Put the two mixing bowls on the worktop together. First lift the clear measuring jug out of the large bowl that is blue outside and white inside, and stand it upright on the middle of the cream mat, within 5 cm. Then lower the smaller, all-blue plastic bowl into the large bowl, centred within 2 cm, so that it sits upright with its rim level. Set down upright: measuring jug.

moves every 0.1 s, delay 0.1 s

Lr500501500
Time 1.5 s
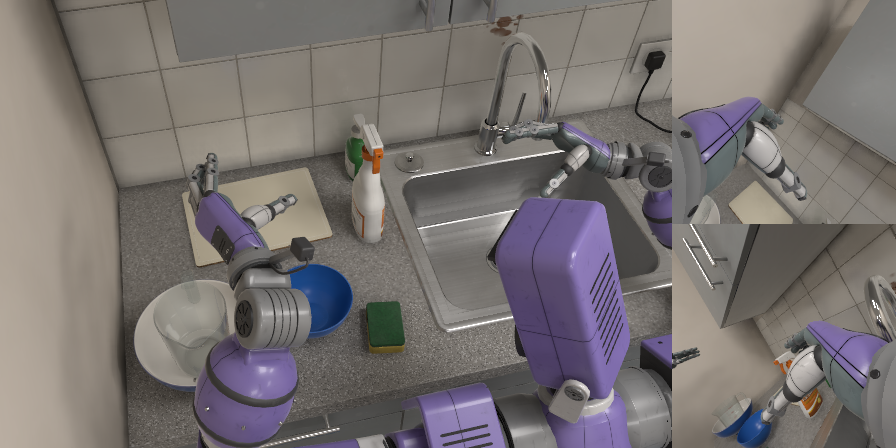C550 R582713465411524462455461581096t515488623i521606624m504606625r487607622e675769435 L470671413523525594590530470096t515512623i521394624m504394625r487393622e464736333

L498507499497499502500t500494501i500506501m500506500r500506500
L496517499491499504500t500489501i500511501m500512500r500512500
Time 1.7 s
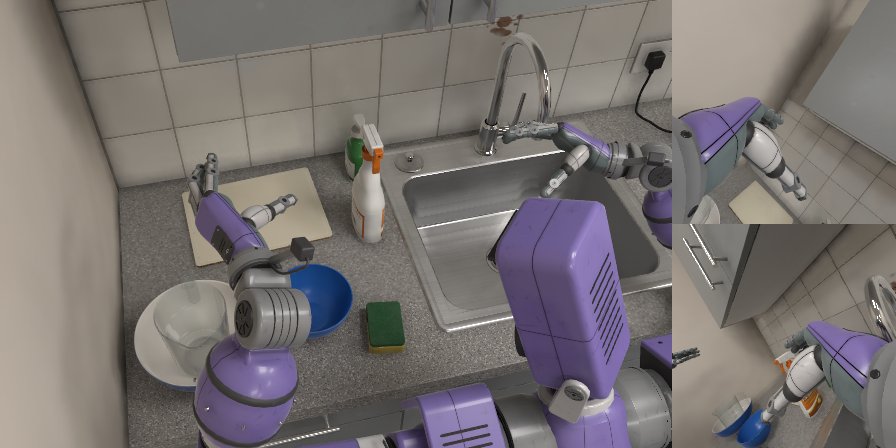C550 R582713465411524462455461581096t515488623i521606624m504606625r487607622e675769435 L470671413523526594590531470096t515512623i521394624m504394625r487394622e464736333

L493525499487498506500t500489501i500512501m500512500r500512500
L492528498484497508500t500488500i500512500m500512500r500512500
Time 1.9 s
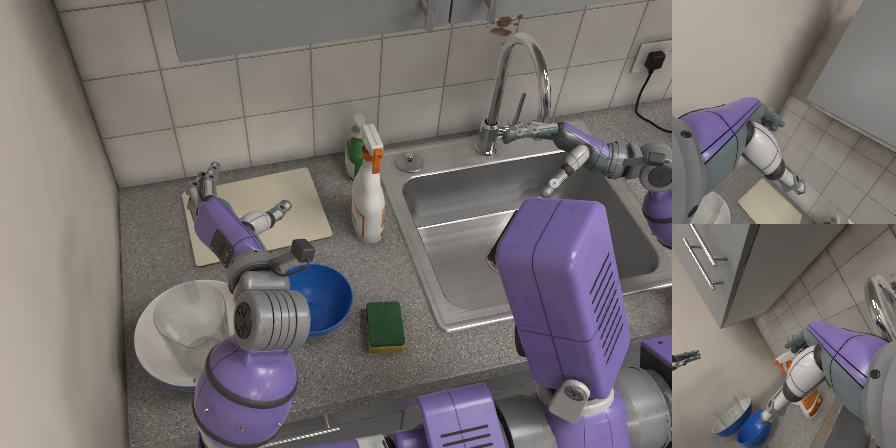C550 R582713465411524462455461581096t515488623i521606624m504606625r487607622e675769435 L470674412521531593590531469091t515506624i521401625m504399625r487399622e464737334

L492530498483497508500t500488500i500511500m500512500r500512500
L492531498483497508500t500488500i500511500m500512500r500512500
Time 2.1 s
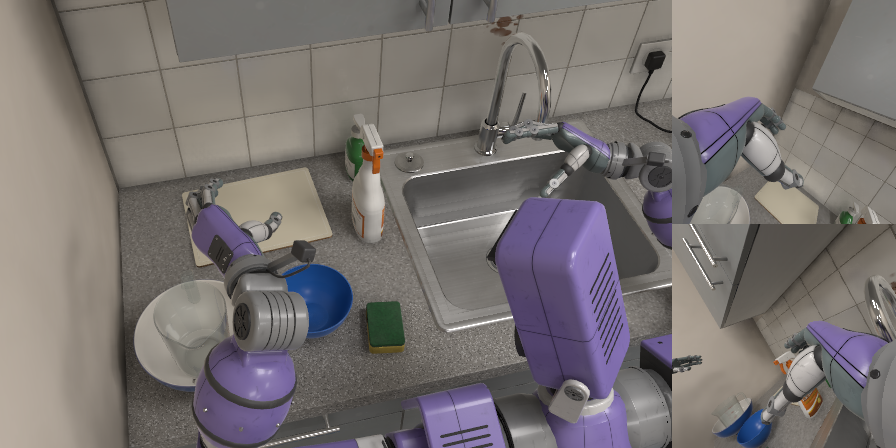C550 R582713465411524462455461581096t515488623i521606624m504606625r487607622e675769435 L467682412516545588588533467073t515498624i521410626m504409625r488409622e464738334

L492531497483497508500t500487500i500511500m500512500r500512500
L492531497483498509500t500489500i500511500m500511500r500511500
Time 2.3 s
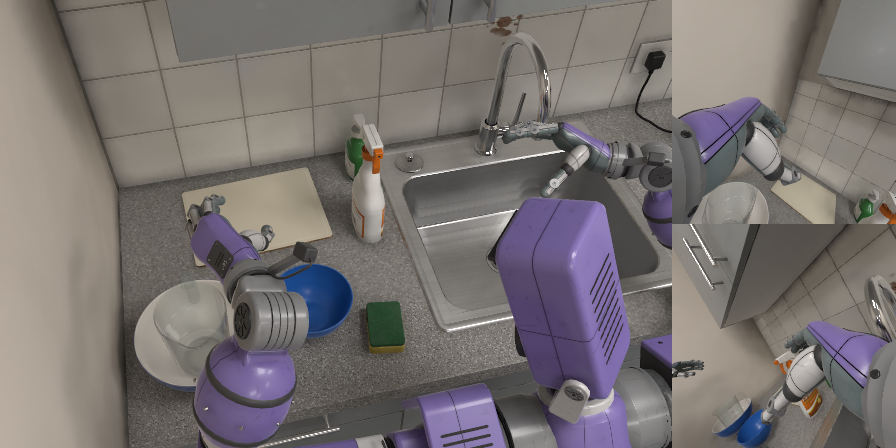C550 R582713465411524462455461581096t515488623i521606624m504606625r487607622e675769435 L465689411512556582587534465058t515490624i521417626m504417625r488417622e463739335

L493531497483498509500t500495500i500503500m500501500r500505500
L493531498483497508500t501481496i500511498m500505498r500504500
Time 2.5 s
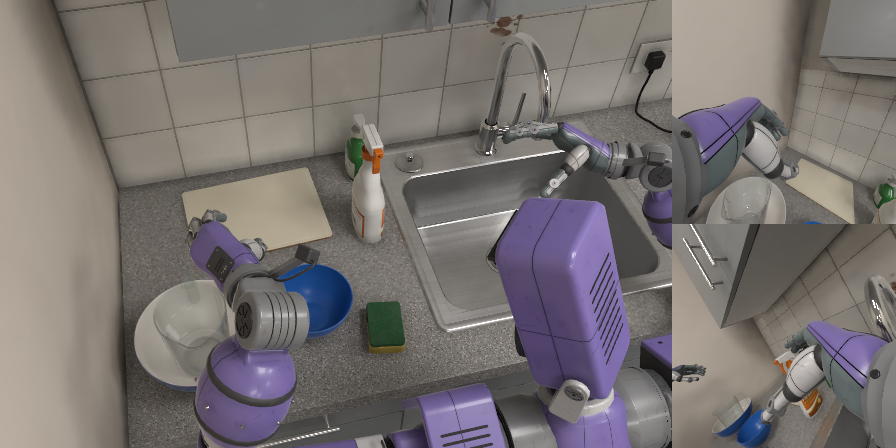C550 R582713465411524462455461581096t515488623i521606624m504606625r487607622e675769435 L464694410508563577586534463047t515485624i521422626m504422625r488422622e463741335

L492531499483497508500t500499500i500502500m500502500r500501500
L491532500482497508500t500493499i500507499m500505500
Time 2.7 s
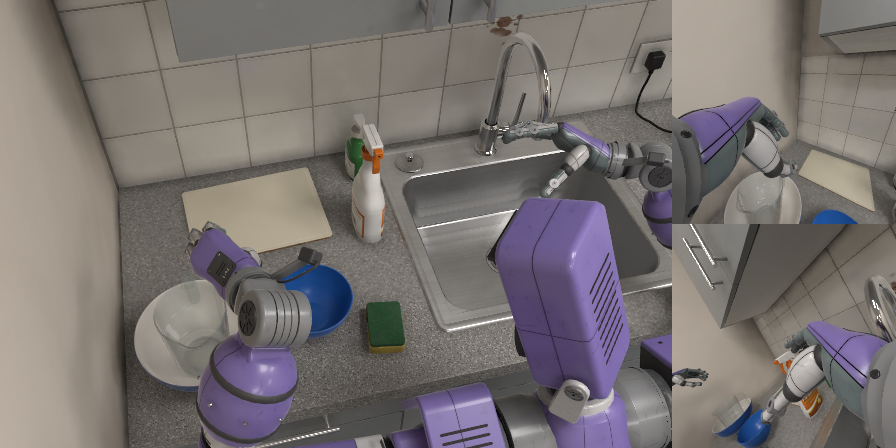C550 R582713465411524462455461581096t515488623i521606624m504606625r487607622e675769435 L462703409501575567585535460035t516475623i521428625m504424624r488425622e463742336

L491531500483497508500t499507502i500497501m500501501
L491530500483497508500
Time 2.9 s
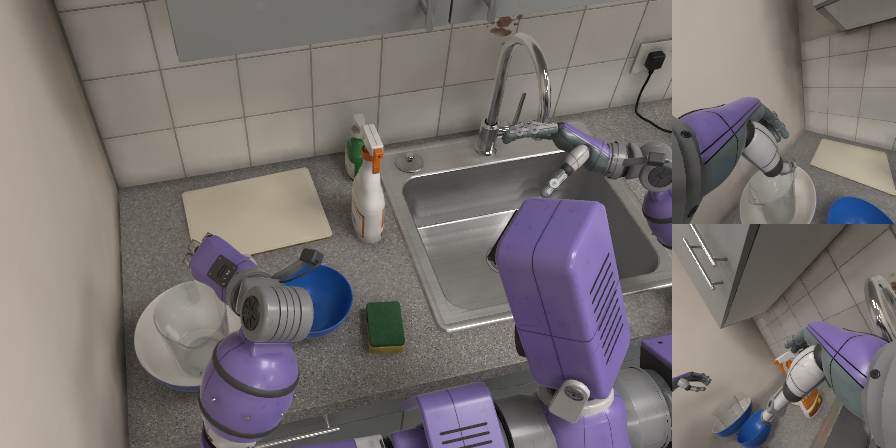C550 R581713465411524462455461581096t515488623i521606624m504606625r487607622e675769435 L460710409496582557584534457033t515476624i521429625m504426625r488425622e463743337

L491531499483497508500
L492530499483497508500t500502500
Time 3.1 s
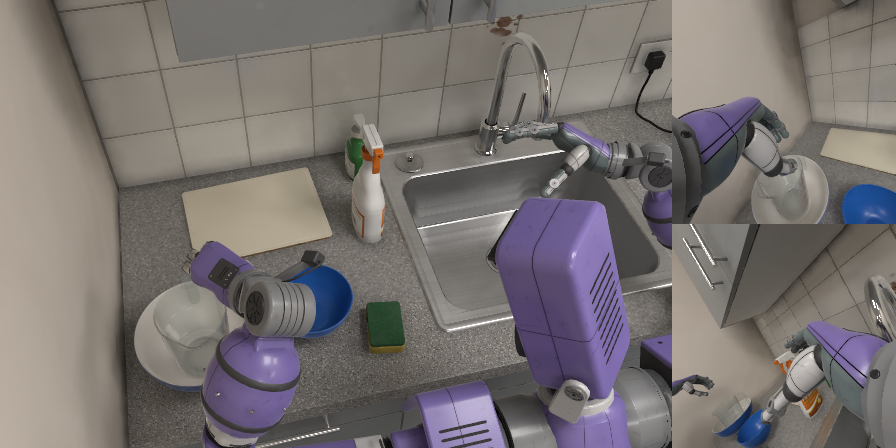C550 R582713465411524462455461581096t515488623i521606624m504606625r487607622e675769435 L458717408489588546582534455038t515479625i521427626m504426625r488425622e462745338

L493529499484498508500
L493528499485498508500
